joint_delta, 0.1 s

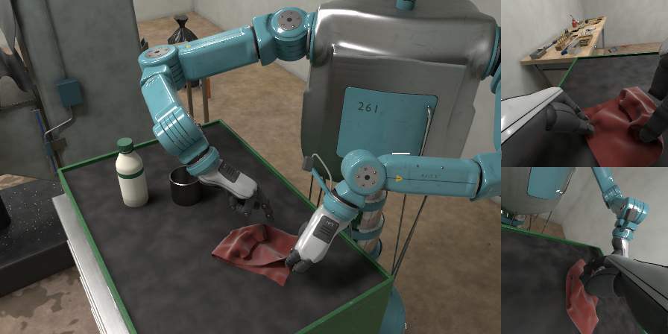R joints 64 67 -61 104 110 -71 -57, 419 -273 56, 0 1 -100, 8 100 1, 0, tips 33 78 94, 29 110 122, 5 41 64. L joints 77 1 -84 82 49 -65 86, 475 -154 23, -22 -39 -90, -97 14 18, 0, tips 15 -42 126, 16 -55 126, 6 -44 70. Torso joints 361. Camera 1059 -100 687, -78 -18 -61, -23 97 0

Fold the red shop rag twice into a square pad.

R519456501435481480502500t500500500i500500500m500500500 L506500505506504491502500t501484495i502514495m500500498
